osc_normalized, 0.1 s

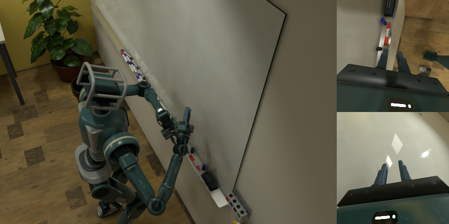R 429 -195 1253, 53 67 52, -45 -30 84, 31. L 411 -143 938, 30 -35 -89, -95 0 -32, 25. Base. Camera -232 -1250 2519, 32 62 -72, 90 -44 2

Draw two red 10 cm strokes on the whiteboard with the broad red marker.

[0.010, -0.124, -0.096, 0.125, 0.102, -0.015, 0.44, 0.074, -0.075, -0.125, 0.020, 0.018, 0.005, 0.54, 0.000, 0.000, 0.000]
